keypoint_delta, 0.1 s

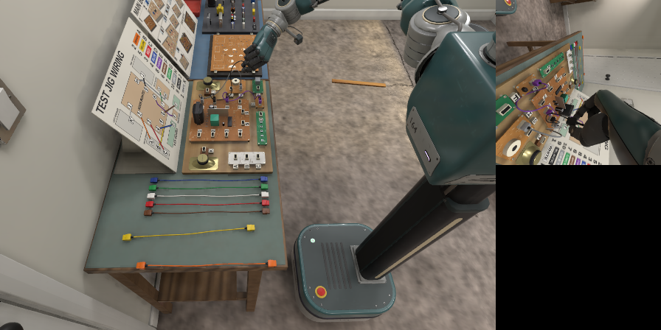R -2 619 830, -76 64 -2, 2 0 -100, 3, tips 18 33 124, 18 58 126, 6 45 63, -10 43 56, -22 42 51. Base. Camera 1550, 1 82 57, 100 -1 0

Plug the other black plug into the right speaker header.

R500516501500500495500500504t502520493i501480492m500500500r500499500l500500500 B500500500
